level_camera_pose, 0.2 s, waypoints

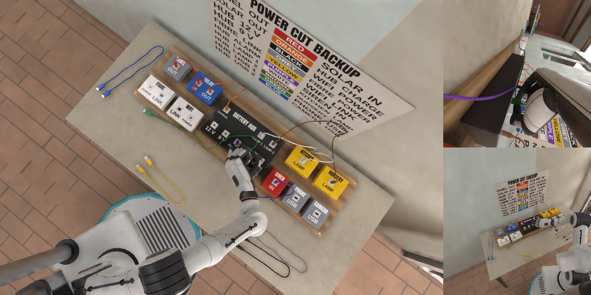R 114 1184 174, 50 38 78, -83 -6 56, 0, tips 23 51 153, 26 82 156, 9 63 90, -14 59 80, -31 59 73. Base. Camera 1277, 0 99 15, 100 0 0
R529796294550538578417494556000t500500500i500500500m500500500r500500500l500500500 B500500500

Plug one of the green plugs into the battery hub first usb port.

R529798293550539577417494556000t504514494i503485492m500501499r500502500l501500500
